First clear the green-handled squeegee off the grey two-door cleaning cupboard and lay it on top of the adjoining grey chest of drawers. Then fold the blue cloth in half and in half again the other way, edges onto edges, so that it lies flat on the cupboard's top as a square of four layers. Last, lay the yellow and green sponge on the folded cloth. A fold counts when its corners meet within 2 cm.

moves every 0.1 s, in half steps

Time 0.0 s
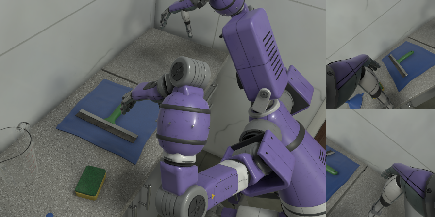C544 R524651511500600500411500546096t515488623i521606624m504606625r487607622e596648534 L502654399500600500589500454096t515512623i521394624m504394625r487393622e524661337

hold
R489506487t500506501i500494501m500494500r500494500
R471516469t500511501i500489501m500488500r500488500
R452528449t500511501i500488501m500488500r500488500
R441536436t500512500i500488500m500488500r500488500
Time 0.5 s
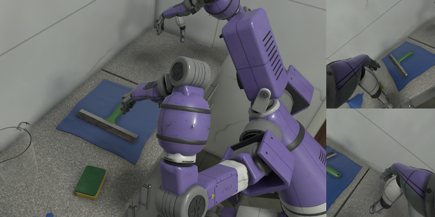C544 R519654506500600500411500546082t515498624i521594626m504595625r488595622e591648531 L502654399500600500589500454096t515512623i521394624m504394625r487393622e524661337

R432540427t500512500i500489500m500488500r500488500
R429540423t500502500i500501500m500499500r500495500
R429540423t501514500i500493500m500496500r500495500
R432542425t500502500i500497500m500497500
R430542425t500503500m500495500
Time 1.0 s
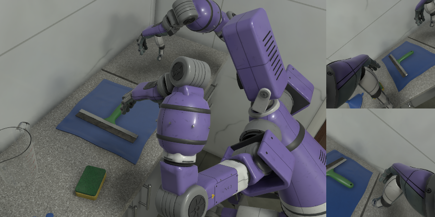C544 R500665485500600500411500546056t515512625i521583626m504584625r488583622e575648520 L502654399500600500589500454096t515512623i521394624m504394625r487393622e524661337

R430540425t500506499i500497499
R432542427t501521497i500489499m500495499
R434546429t500498500i500500499m500499500
R438556432i500504500
R443566438t499488501
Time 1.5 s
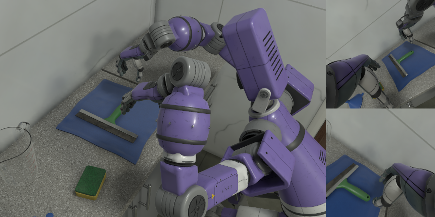C544 R483678467501600500411501546053t515514624i521581625m504582625r488583622e561652503 L502654399500600500589500454096t515512623i521394624m504394625r487393622e524661337

R450574447
R459576458
R468570467
R477562474
R486542485
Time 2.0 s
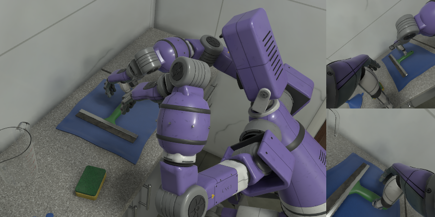C544 R475694458500600500411500546055t515512624i521582625m504582625r488583622e554661493 L502654399500600500589500454096t515512623i521394624m504394625r487393622e524661337

hold
hold
R500498500
R500500500
R500514500
R502534500
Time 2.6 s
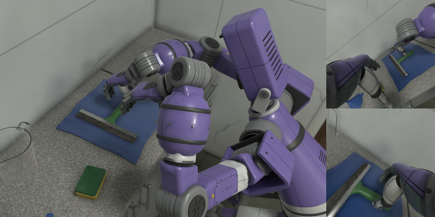C544 R474696457500600500411500546055t515512624i521582625m504582625r488583622e554662493 L502654399500600500589500454096t515512623i521394624m504394625r487393622e524661337

R502548500500498500500
R504554498
R504546498500498500500
R502536498500498500500
R500522500
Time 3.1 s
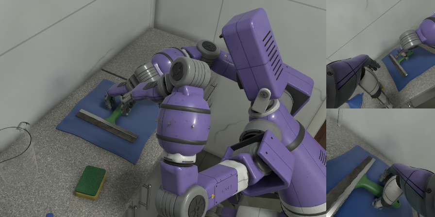C544 R474708456500600500411500545055t515512624i521582625m504582625r488583622e553668496 L502654399500600500589500454096t515512623i521394624m504394625r487393622e524661337

hold
hold
hold
Rt500504500i500497500m500497500r500497500
Rt500506500i500495500m500495500r500495500
Ri500495500m500495500r500495500
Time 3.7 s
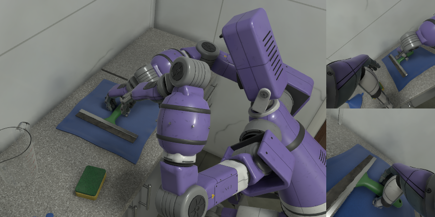C544 R474710457500600500411500545048t515516624i521579625m504579625r488579622e553668496 L502654399500600500589500454096t515512623i521394624m504394625r487393622e524661337

Rt500505500i500495500m500495500r500495500
Rt500504500i500495500m500495500r500495500
Rt500504500i500496500m500495500r500495500
Rt500504500i500496500m500495500r500495500
Rt500504500i500496500m500495500r500495500
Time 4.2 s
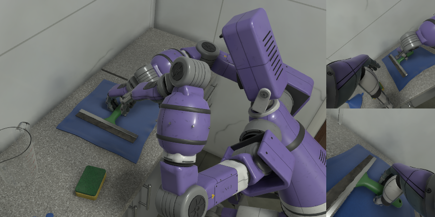C544 R475710457500600500411500545036t515521625i521572625m504571625r488571622e553668496 L502654399500600500589500454096t515512623i521394624m504394625r487393622e524661337

Rt500505500i500496500m500495500r500495500
Rt500505500i500496501m500495500r500495500
Rt500505500i500496501m500494500r500495500
Rt500501500i500495500m500494500r500495500
Ri500492499m500499499r500499500
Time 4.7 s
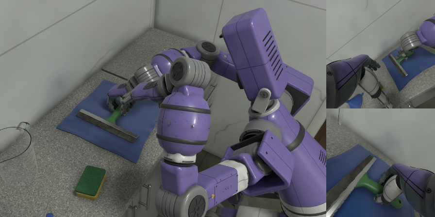C544 R474710457500600500411500545027t515524625i521566626m504565626r488565622e553668496 L502654399500600500589500454096t515512623i521394624m504394625r487393622e524661337

Rt500501499i500493499
Rt500513497i500494498m500495498r500498499
Rt502531490i499485494m500490497r500496499
Rt505544481i499477490m500486495r500494498
Rt506546478i499475489m501485494r501494498
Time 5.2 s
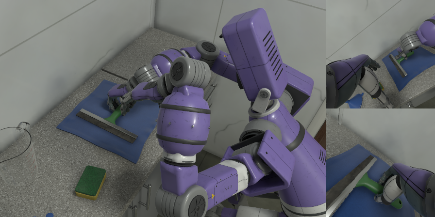C544 R475710457500600500411500545023t515525624i521563625m503564625r487563621e553668496 L502654399500600500589500454096t515512623i521394624m504394625r487393622e524661337

Rr501494498
Rt505546477i498474489m501485494
hold
Rt505547477m500484494
hold
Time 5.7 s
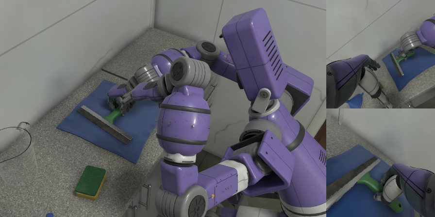C544 R475710456500600500410500545022t518526624i517564625m503563625r488561621e553668496 L502654399500600500589500454096t515512623i521394624m504394625r487393622e524661337

R500494500i503472488r500496499
R502472504
R507448513
R520434538i503470488m502485494r500497499
R533438563
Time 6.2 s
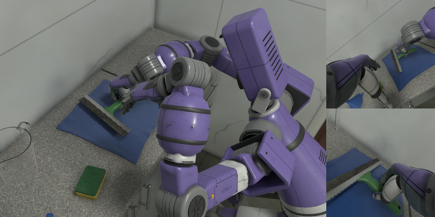C544 R476701460500600500411500545021t521527624i518565626m502562625r488558620e555664499 L502654399500600500589500454096t515512623i521394624m504394625r487393622e524661337

R543458582
R548482591
R553496597
R553500599
R552500595
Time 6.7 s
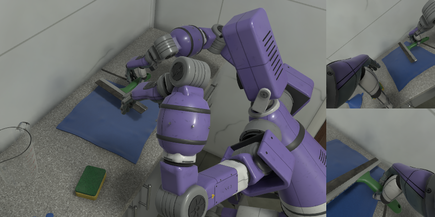C544 R490696485499600500411499545021t521527625i521565626m503562626r487559620e568663520 L502654399500600500589500454096t515512623i521394624m504394625r487393622e524661337

R550500595
R550500595
R553500597
R553498597
R550498595
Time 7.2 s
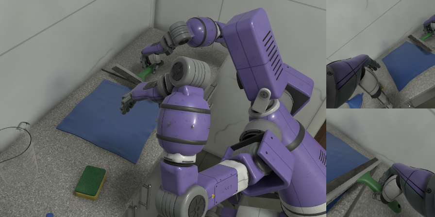C544 R502696507500600500410500545021t521527625i521565626m503562626r487559620e586666536 L502654399500600500589500454096t515512623i521394624m504394625r487393622e524661337

R551500597
R550506593
R547520585
R540538572t502546476m502484492r501496499
R528552551
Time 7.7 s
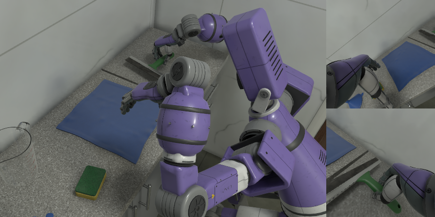C544 R514700530500600500411500545021t521527624i521565626m503562626r488559621e604672545 L502654399500600500589500454096t515512623i521394624m504394625r487393622e524661337

R515558529e529524511
R505548510e513514505
R502534504e508510503
R500518500
hold
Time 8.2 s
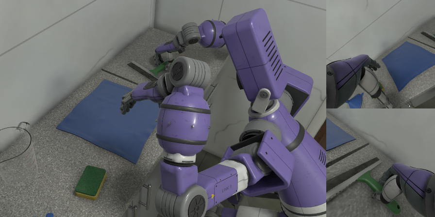C544 R516710533500600500411500545021t523527624i521565626m504562626r488558621e608676547 L502654399500600500589500454096t515512623i521394624m504394625r487393622e524661338

hold
Rt500545478i499471487m501485493 L496502502m500501500r500501500
R500502500t499523493i499485495m500493497r500498499 L477512513t500494501i500506501m500506500r500506500
Rt500499500i501500500m499500500r500501500 L454524523t500489501i500511501m500512500r500512500
Ri501501500m500501500 L433536535500498500500t500488501i500512501m500512500r500512500
R500498500t500499500i500502500m500502500r500502500 L422540541t500487500i500512500m500512500r500512500
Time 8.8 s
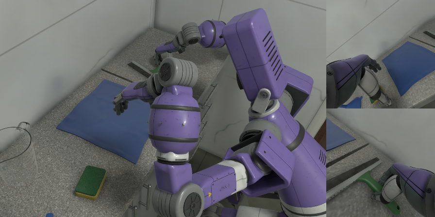C544 R516710533500600500411500545025t523524625i521566626m503562626r488558621e608677547 L493658403500600500589500454081t515501624i521406626m504405625r488405622e521663340

R500480500i500502500m500502500r500503500 L416544543t500488500i500511500m500512500r500512500e480510522
R496454498t500498499i500503500m500503500r500504500 L414544543t500488500i500510500m500512500r500512500
R483426492t496497499i500504499m500506499r500509501 L412544544500498502500t500488500i500511500m500512500r500512500
R464416480t494499500i500502500 L414546545t500489500i500512500m500512500r500512500
R434434465t494501500i500500499m500503500 L412546546t500491500i500511500m500510500r500507500
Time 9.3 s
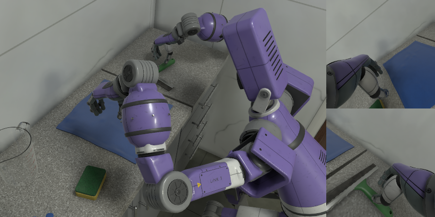C544 R512697532500600500411500545033t520521624i521571626m504569625r488567621e603671545 L472669414500600500589499455043t515483624i521424626m504424625r488424622e515666348

R410468451500498500500t496502500r499502500 L414544543500498502500t500497500i500506500m500505500r500505500
R397490445t498502500 L412544546t500497500i500503500m500503500r500503500e477506547
R393496443 L413546548t500501500m500501500e477504551
R393498443502498500500t499501500 L412546546502498502500t500494499i500504499m500502499
R393498443 L414546543t500498500i500500499m500501500
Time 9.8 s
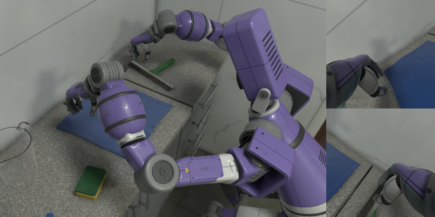C544 R488693518501600500410501543030t516524624i521569625m504570625r487569621e578666531 L450680426501600500590499456031t515478624i521432625m504431625r488430622e509668361

R395502443500498502500 L416552543500498502500t500496500i500502500m500501500
R393506443 L420556543500498502500t500501500i500498500m500499500
R402518446 L430560538
R412528449 L439560531t500501500
R431538457 L452556525
